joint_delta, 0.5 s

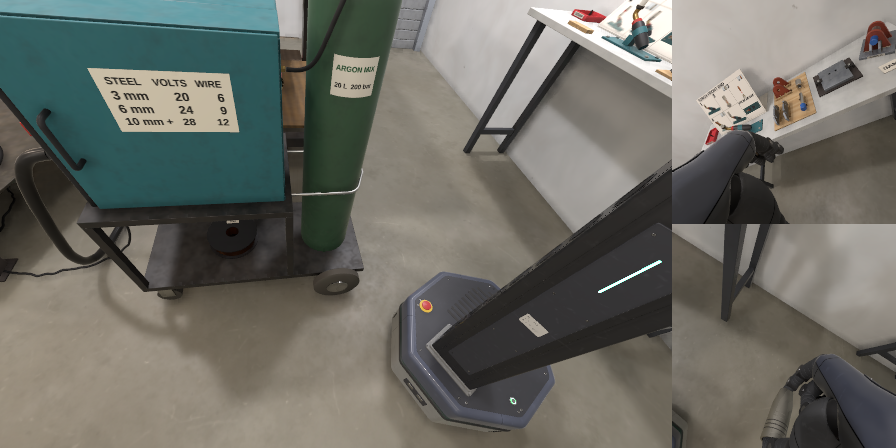R joints 3 -8 50 84 11 -66 -18, 232 -434 707, -32 23 -92, 74 -55 -39, 29, tips 15 17 124, 16 78 125, 6 45 63, -10 43 56, -22 42 50. L joints -44 92 51 113 -69 -114 -64, 440 204 1230, 0 -1 -100, -99 17 0, 96, tips 15 12 123, 21 -106 124, 4 -106 125, -13 -107 122, -28 -104 102. Torso joints 655. Base. Camera -666 124 1193, 44 44 -78, 80 -59 12

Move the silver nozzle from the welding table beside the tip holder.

R499498498502500500503485t500509499i501490499r500500500 L502500502498501501499500 B503509531
